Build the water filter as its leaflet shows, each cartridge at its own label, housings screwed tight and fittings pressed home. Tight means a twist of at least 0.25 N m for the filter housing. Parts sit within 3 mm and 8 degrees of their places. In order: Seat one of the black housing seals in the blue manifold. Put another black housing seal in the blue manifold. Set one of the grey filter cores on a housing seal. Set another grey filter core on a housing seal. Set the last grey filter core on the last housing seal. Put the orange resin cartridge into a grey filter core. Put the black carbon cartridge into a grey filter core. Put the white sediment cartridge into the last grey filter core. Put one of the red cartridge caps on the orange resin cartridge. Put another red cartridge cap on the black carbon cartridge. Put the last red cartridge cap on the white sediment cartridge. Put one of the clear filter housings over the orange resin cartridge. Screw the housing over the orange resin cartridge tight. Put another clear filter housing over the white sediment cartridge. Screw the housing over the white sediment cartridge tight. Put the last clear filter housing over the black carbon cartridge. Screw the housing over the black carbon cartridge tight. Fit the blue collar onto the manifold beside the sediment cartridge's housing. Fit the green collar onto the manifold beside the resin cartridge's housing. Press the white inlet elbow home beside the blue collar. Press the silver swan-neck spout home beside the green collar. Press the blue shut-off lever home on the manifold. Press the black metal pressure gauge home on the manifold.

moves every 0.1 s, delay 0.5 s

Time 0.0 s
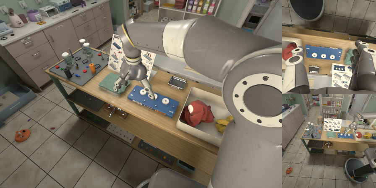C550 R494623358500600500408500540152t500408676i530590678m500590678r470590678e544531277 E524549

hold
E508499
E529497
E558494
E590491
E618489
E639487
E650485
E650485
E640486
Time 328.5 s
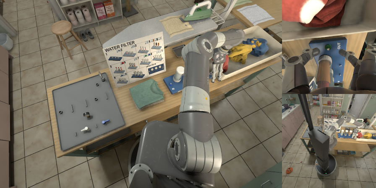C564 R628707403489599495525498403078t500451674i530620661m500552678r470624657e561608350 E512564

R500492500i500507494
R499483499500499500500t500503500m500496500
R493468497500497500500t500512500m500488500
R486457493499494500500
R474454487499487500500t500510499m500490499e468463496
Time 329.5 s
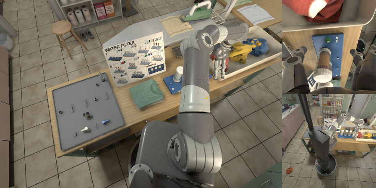C564 R626696403489599495528498404143t500415677i530624657m500582679r470624657e556598349 E512564

R444492471498473501500t500508499m500488500e456470473
R444495471498473501500t500508500m500488500e457473470
R444498471498472500500t500509500m500488500
R444500471498472500500t500509500m500488500
R444501471498473501500t500510500m500488500
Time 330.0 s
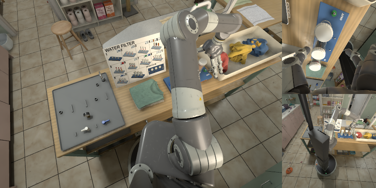C564 R600677389492599491566498425113t500427676i530625657m500563678r470624657e530575341 E512564

R444503471499473501500t500510500m500488500
R444504471499473500500t500510500m500488500
R444505470498473500500t500511500m500490500e476484460
R445506471498473500500t500512500m500495500e479486461
R445506471499473501500t500512500m500496500e483487461
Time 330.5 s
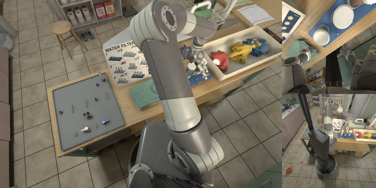C564 R570675373498599487595498469083t500438676i530625657m500545678r470624657e508559323 E512564

R445506471499474501500t500512500m500498500e486488462
R445506471499474500500t500512500
R446507471499473500500t500501499m500498499
R445507471499473500500t500503499i500498502m500493498r500496503
R446506471499474500500t500502500i500500499m500499500r500501500
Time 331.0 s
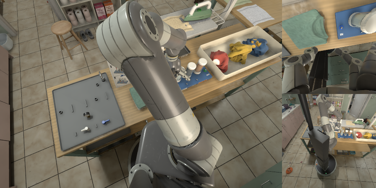C564 R539677357505599486598498521053t500453676i530625657m500529678r470624657e495548301 E512564

R445506471499474500500t500505500i500499501m500497500r500499501
R445507471499473501500t500506499i500496503m500496499r500495505
R445507472499473501500t500501500i500503497m500503500r500501499e491502473
R446507471499474500500t500503500m500504501e494501480
R446508470499474500500e502497492
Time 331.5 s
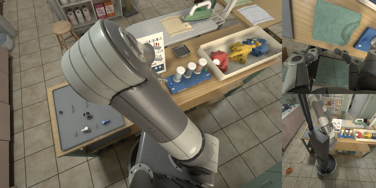C564 R509681341512599490574498567039t500464676i530624657m500526677r470624658e488543280 E512564

R445508471500474501500r500505496e503497499
R446508472500474501500e497502497
R446509471499473500500e492506497
R446510470499473500500r500501499e489509499
R446511471500474500500e487512498
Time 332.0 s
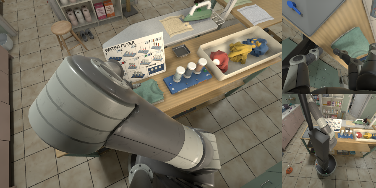C564 R481684327516599495536499593032t500468675i530622659m500524677r470621660e484542265 E512564

R448512472500474501500e483516494
R448514472499474501500e482518496
R449516472500475500500e481521499
R456519477500478500500e480523497
R465521481500483501500
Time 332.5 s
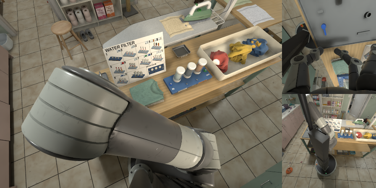C564 R448690309517598504480500598033t500470675i530625657m500527678r470625657e481545263 E512564

R480519488500490501500
R493514496500496501500
R499508501
R500504501
hold
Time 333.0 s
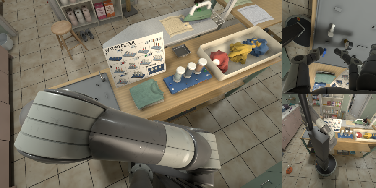C564 R422697295515598511440501580033t500470676i530625657m500527678r470625657e470556261 E512564

hold
hold
hold
hold
R501495500
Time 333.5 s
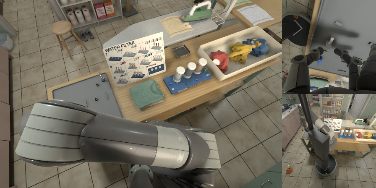C564 R414705291513598512430500571033t500470676i530625657m500527678r470625657e465562260 E512564

R502490500500501500500
R505489501500505500500
R510492502500509500500
R514496503500513500500
R517500503500515500500
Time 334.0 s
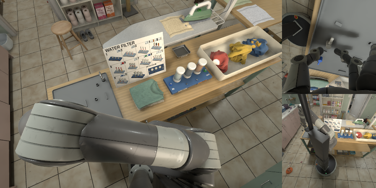C564 R414705291513598512430500571033t500470676i530625657m500527678r470625657e466562260 E512564

R518502503500516500500
R518503503500517500500
R519504503500517500500
R519504504500516500500
R518504503499516500500
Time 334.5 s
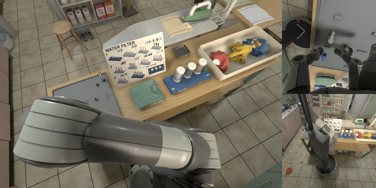C564 R419701292514598510442500582033t500470675i530625657m500527678r470625657e468558260 E512564

R516504503499515500500
R512504502500511500500
R507504501500506500500
R503503500500502500500
R501502500500501500500
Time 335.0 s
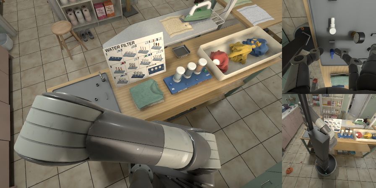C564 R429703294516599505471500596033t500470676i530625657m500527678r470625657e470556261 E512564

hold
hold
hold
hold
hold
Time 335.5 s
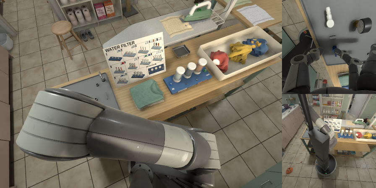C564 R434705295517599502485500599033t500470676i530625657m500527678r470625657e470556262 E512564

R500494500
R499489500500499499500
R495490499501495497500
R489493497501491495500
R484497496502487493500e492510498
R482500497502485492500e490514502
R482502497503484492500e488517500
R482504496503484492500e487519495
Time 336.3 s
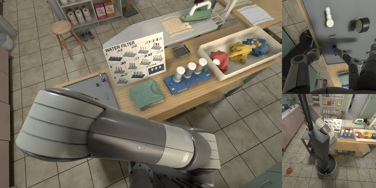C564 R434704295517599502485500599033t500470676i530625657m500527678r470625657e471555262 E512564

R482505495504484493500e487519493
R482505495504484493500e488518495
R482504496505485494500e489518496
R484505496505486494500e490518496
R488505497504489496500e493514497
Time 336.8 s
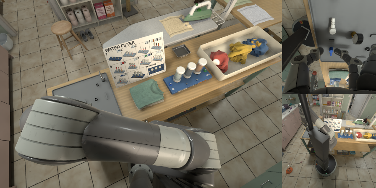C564 R426701293528595511461500592033t500471676i530625657m500527678r470625657e466561260 E512564

R493504498502493498500e495509500
R497503499501497499500e498505503
R499501500501499500500e499502504
hold
hold
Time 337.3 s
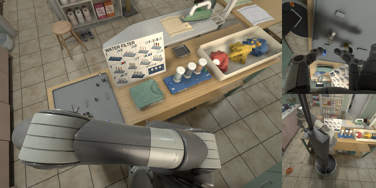C564 R416704291534590528436501577033t500471676i530625657m500527678r470625657e460571258 E512564

hold
hold
hold
R500504500500499500500
R501509500
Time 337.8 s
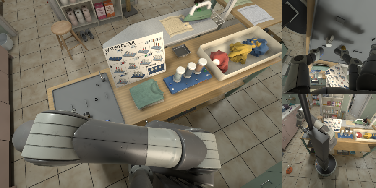C564 R414705291534588533431500572033t500471676i530625657m500527678r470625657e459574259 E512564

R501514500500499500500
R500515500t500503500m500496500
R500513500t500511500m500489500
R500510500t500511500m500489500
Rt500502500i500499501m500496499r500499501
R500501500t500506498i500495504m500490496r500496503
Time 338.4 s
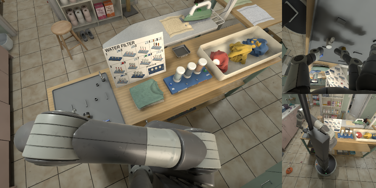C564 R414707291534588533431500572033t500471676i530625657m500527678r470625657e458575259 E512564

Rt500511496i500493506m500482492r500493506
Rt500514494i500492506m500479491r500493506
R500498500t500514495i500492506m500480492r500492506
R500492500i500492506r500492506
R501484500i500492505r500492506
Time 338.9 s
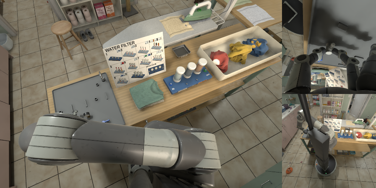C564 R414713291534588533430500572019t500477676i530624657m500519678r470624657e456579259 E512564

R503471502i500492505r500492505
R508462504i500492505r500492505
R520457511i500492505r500494504
R533458519i500492505r500493504
R543467525i500491504r500495503
